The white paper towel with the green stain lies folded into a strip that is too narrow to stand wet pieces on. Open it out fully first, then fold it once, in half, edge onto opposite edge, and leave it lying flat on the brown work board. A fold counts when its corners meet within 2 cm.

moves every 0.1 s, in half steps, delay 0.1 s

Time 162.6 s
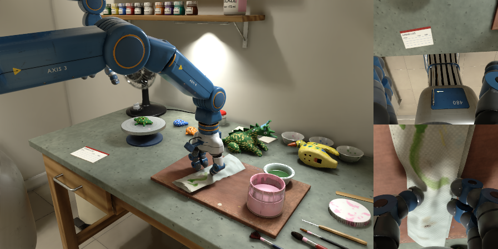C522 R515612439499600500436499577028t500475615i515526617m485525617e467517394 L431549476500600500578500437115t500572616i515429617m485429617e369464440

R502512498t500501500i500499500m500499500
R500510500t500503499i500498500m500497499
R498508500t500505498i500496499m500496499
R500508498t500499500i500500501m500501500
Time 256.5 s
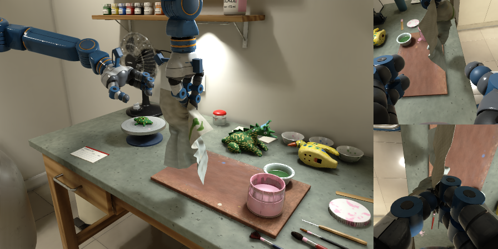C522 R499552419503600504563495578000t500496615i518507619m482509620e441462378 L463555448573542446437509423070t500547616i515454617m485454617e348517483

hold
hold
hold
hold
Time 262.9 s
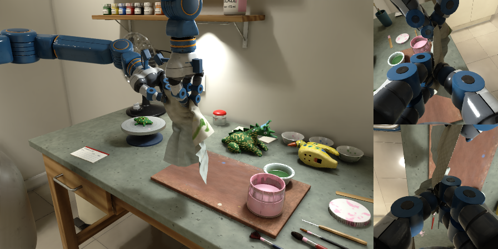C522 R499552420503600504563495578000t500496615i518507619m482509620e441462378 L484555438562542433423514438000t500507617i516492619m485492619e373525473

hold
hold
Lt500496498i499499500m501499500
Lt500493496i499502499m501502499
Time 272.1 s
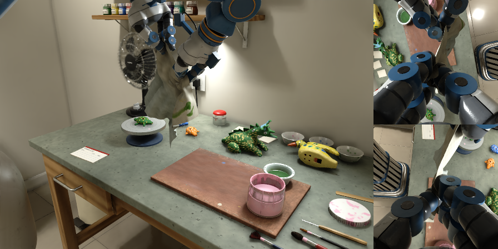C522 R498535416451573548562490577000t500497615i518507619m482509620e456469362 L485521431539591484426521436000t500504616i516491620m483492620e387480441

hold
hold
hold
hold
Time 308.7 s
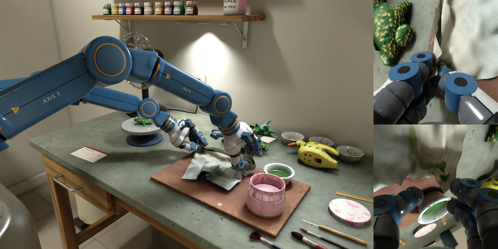C522 R545604441550585518555453569029t500473616i515525618m485525618e456526399 L509611474578562500463547420000t500504616i517492620m483492620e395556454

R453484468504494511500
R446490461504492513500
R443496454505492515500
R438500450505492517500
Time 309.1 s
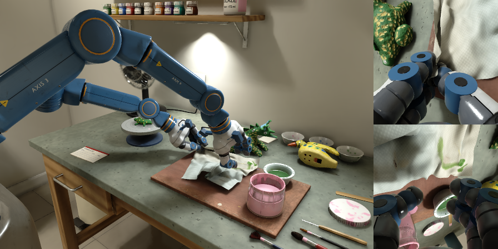C522 R535601433543588523556455570029t500473616i515526618m485525618e454513392 L510611474578562500463546420000t500504616i517492620m483492620e395556454

R441500456507492515500
R462500472504496509500
hold
R498500500
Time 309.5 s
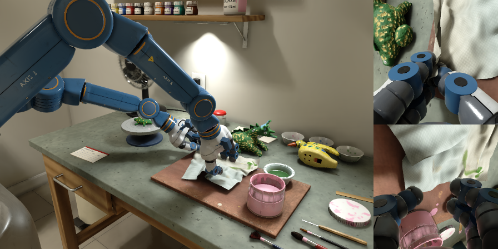C522 R525601426534590527557457570029t500473616i515526618m485525618e454504381 L509611474578562500463547420000t500504616i517492620m483492620e395556454

R500500500500500502500
R500498498
hold
hold
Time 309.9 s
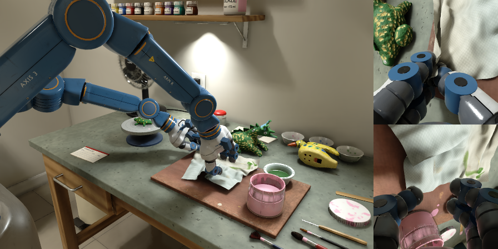C522 R525601426533590527557458570029t500473616i515526618m485525618e454504380 L510611474578562500463547420000t500504616i517492620m483492620e395556454

hold
hold
R500498500
hold
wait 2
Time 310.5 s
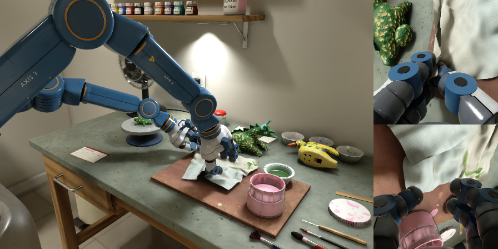C522 R525601426533590527557458570029t500473616i515526618m485525618e454504380 L510611474578562500463547420000t500504616i517492620m483492620e395556454

R500502500
R502510500503496506500 Lt500495496i498504498m502503498
R504516499508494511500 L500498500t500506500i498497499m502495500
R506520499510494512500 L500496500t500518500i498487498m502490498
R506520499510492510500 L500494498t500521500i498485498m502483498
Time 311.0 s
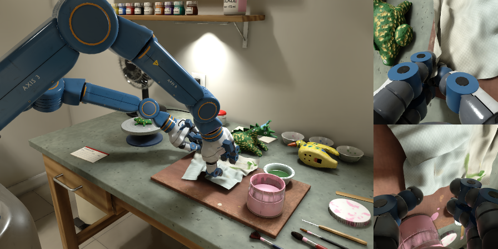C522 R525603426529591530557458571029t500473616i515526618m485525618e457506378 L510611474578562500463547420000t500505616i517492620m483492620e395556454

R506520501510492510500 Lt500520500i499483499m502482499
R506520501510492512500 L500496498t500512499i500488499m501486500
R504520499510492512500 L496494499t500505500i500493500m500493500
R504518499510494512500 L492490499t500501500i500498500m500498500
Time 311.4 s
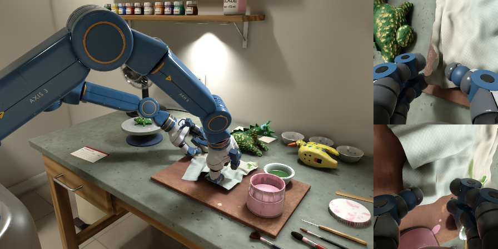C522 R527608426519590539557458571029t500473616i515526618m485525618e464512372 L510610474578562500463547420024t500524616i515478617m485478618e395555454

R502516500 L482482501t500501501i500498501m500499500
R502514498502498502500 L471474499t500501500i500499500m500499500e472458527
R500512500 L466472494i500499500
R498510500 L467474486
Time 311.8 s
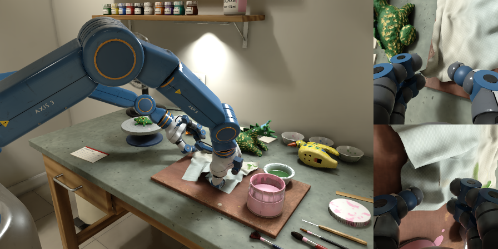C522 R528611426513589543557458571029t500473616i515526618m485525618e468517370 L506607474578562500463547420028t500526616i515475617m485475618e391549458

R500506498 L474482470498508502500
R500504498 L483488452497514505500
L489494441495516505500
Rt500498501 L494496434492516503500
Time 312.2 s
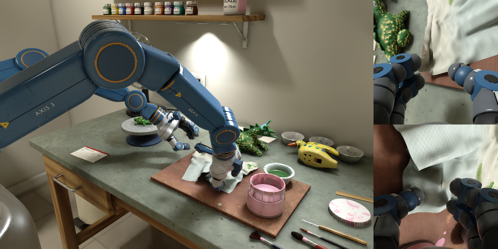C522 R527613426513589543557458571028t500474615i515526618m485525618e468518370 L500603468577563495458545421029t500527616i515475617m485475618e387540461

L496498432492516503500
L496498432494516503500
Rt500497501 L494498432495516505500
L495496438494516503500
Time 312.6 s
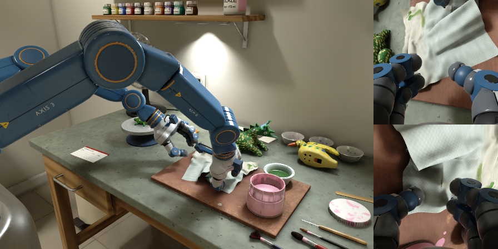C522 R527613426513589543557458571028t500474615i515526618m485525618e468518370 L499602453574565483448540425029t500527616i515475617m485475618e386539461

L497498462496510503500
hold
hold
Rt500497502 L500500500
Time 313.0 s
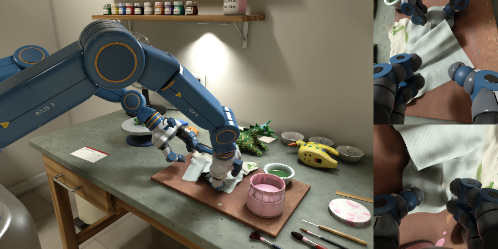C522 R527613426513589543557458571029t500474615i515526618m485525618e468518370 L498602445571566476442537428029t500527616i515475617m485475618e387539460

Rt500496502
hold
Rt500496501
L502500500
Rt500496501
hold
Rt500496501
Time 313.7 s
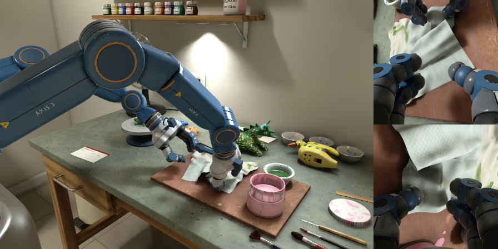C522 R527612426513589543557458571029t500474616i515526618m485525618e468517370 L498602445571566476442537428029t500527616i515475617m485475618e387539460

hold
L504510497
L513526494
R500502498t500495502 L519536491
L519536491
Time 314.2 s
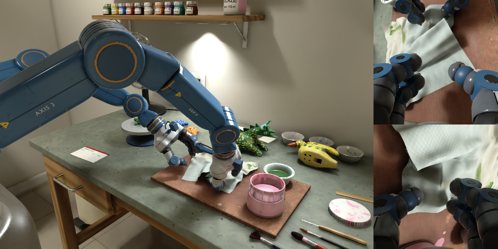C522 R528612426513589543557458571029t500473616i515526618m485525618e468518370 L500606444571566476442537428029t500527616i515475617m485475618e389541459

L515532493
R498502498 L509524494
Rt500496501 L504518497
L502516500
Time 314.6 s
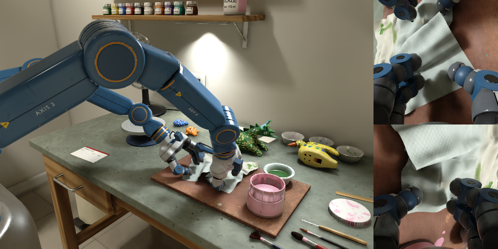C522 R528612426513589543557457571030t500473616i515526618m485525618e468517370 L503612443571566476442537428029t500527616i515475617m485475618e392547457

L500512500
hold
L500506500500500500500t500502501
Rt500497501
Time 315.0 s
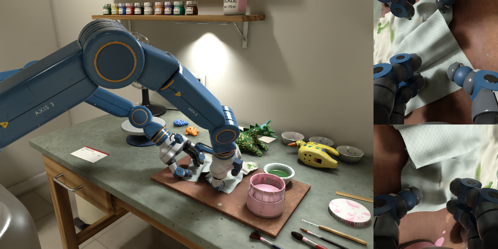C522 R527612426513589543557457571031t500472616i515526618m485525618e468517370 L503613442572566476442537428028t500525615i515475617m485475618e392549457

hold
R499502496 L496506501t500503501
R499502492498502498500t500498501 L488506502
R498502488495504495500 L482506503t500504502
R497502486495504495500 L480506504
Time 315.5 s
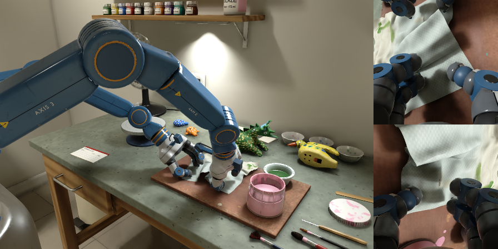C522 R527612426513589543557458571030t500472616i515526618m485525618e468517369 L502614442572565476442537428028t500525615i515475617m485475618e392549458

R499502486497502494500 L480506502
R499502486497502494500 L478506502t500505502
R497502486495504495500 L478506504
R498502488495504495500 L480506504t500506502
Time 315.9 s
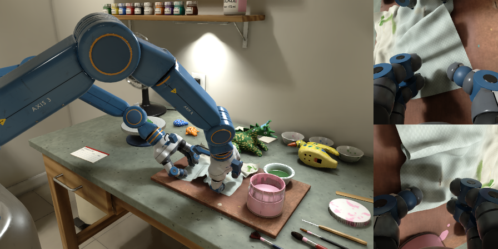C522 R527612423518590540557457571030t500473616i515526618m485525618e466514369 L499613443572565476442537427028t500525616i515475617m485475618e389546460

R500502488495502497500t500498500 L480506502
R499502486497502496500 L480506502
R499500486497504494500 L482506501t500506502
R498500488495504495500 L482506503
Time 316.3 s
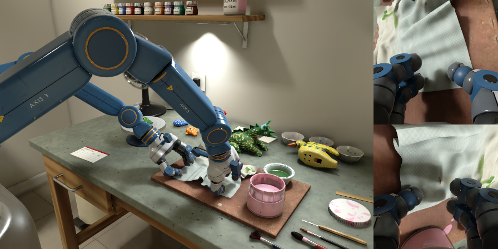C522 R527612420522590537557458571030t500473616i515526618m485525618e465512370 L495613444572565476442537427028t500526616i515475617m485475618e387543462

R498500490495502497500 L482506503t500507501
R498500490497502496500 L480508502
R500500488497502494500 L480508502
R498500488497502494500 L480508502
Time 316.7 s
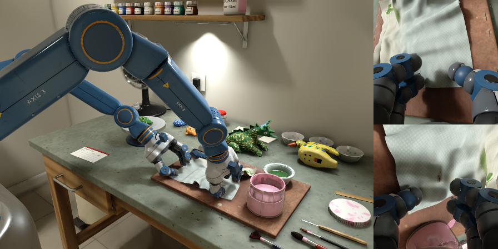C522 R526612418526591534557458570030t500472616i515526618m485525618e464511370 L492613444572565476442537427029t500527616i515475617m485475618e384542463

R498500488495502497500 L482508503
R498500488495502497500t500499501 L482508503
R498500490497504494500 L480508504
R500500490497504494500 L480508502t500505502
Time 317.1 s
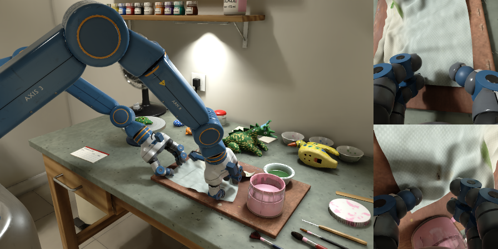C522 R526612415529591531557458571030t500472616i515526618m485525618e462509371 L489613445572565476442537427030t500527615i515475617m485475618e382540465

R501502492 L484508501
hold
hold
R500500498 Lt500505502
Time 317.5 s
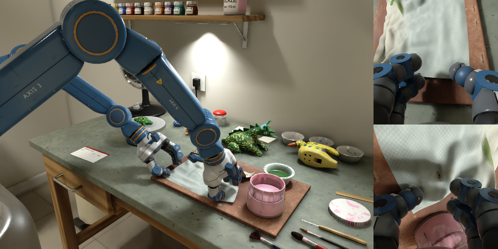C522 R526612414532590529557457570030t500473616i515526618m485525618e461508372 L486613445572565476442537427030t500527616i515475617m485475618e381539466

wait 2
Rt500499500
hold
R500492502
R500470502
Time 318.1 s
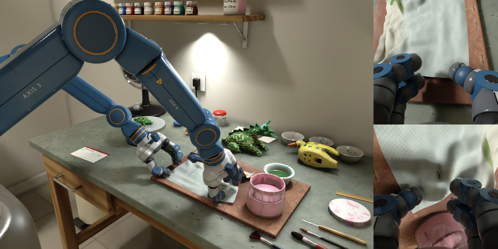C522 R526612414532590529557457570030t500473616i515526618m485525618e461508372 L486613445572565476442537427030t500527616i515475617m485475618e381539466

R499452508
R498450523t500501500
R497460537
R494470558502498502500
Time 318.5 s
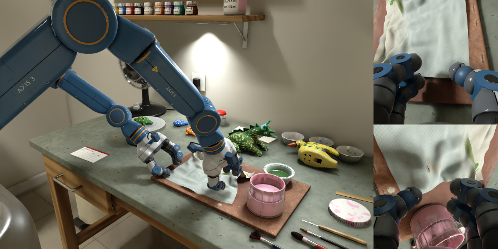C522 R525604416532590529557457570030t500472616i515526618m485525618e457504372 L486613445572565476442537427030t500527616i515475617m485475618e381539466

R494478576505498503500
R493484585505498503500 Lt500506502
R490488589505498503500
R486492590505498503500
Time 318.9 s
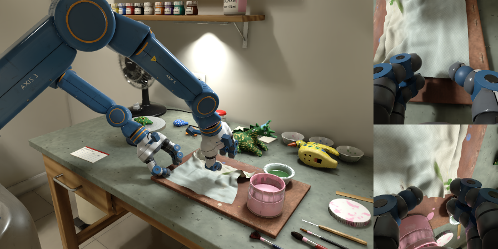C522 R524599431530590532557457570030t500473616i515526618m485525618e455505380 L486613445572565476442537427030t500527616i515475617m485475618e381539466

R479498587504498501500
R471504585504498499500
R464510582
R461516576504500497500
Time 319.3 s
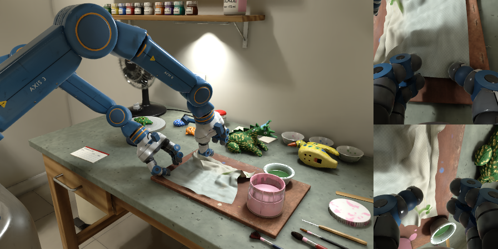C522 R520598450528590535556456570029t500473616i515526618m485525618e452510391 L486613445572565476442537427030t500527616i515475617m485475618e381539466

R464520568
R469526554504500497500
R477532541
R486536525
